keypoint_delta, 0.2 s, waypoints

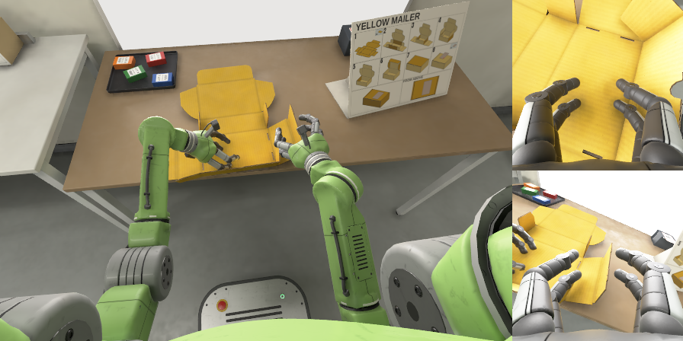R 101 539 437, -24 36 90, 88 -32 36, 53, tips 18 -35 146, 18 34 147, -18 34 146, -18 -34 146. L -91 660 443, 57 76 30, 46 0 -89, 52, tips 19 34 146, 18 -34 147, -18 -34 147, -18 34 147. Base. Camera 1429, 0 87 50, 100 0 0

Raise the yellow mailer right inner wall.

R504497503486506489487497502t500500500i500501500m500501500r500500500 L501505499502499495498499503t500500500i500500500m500498501r500506501
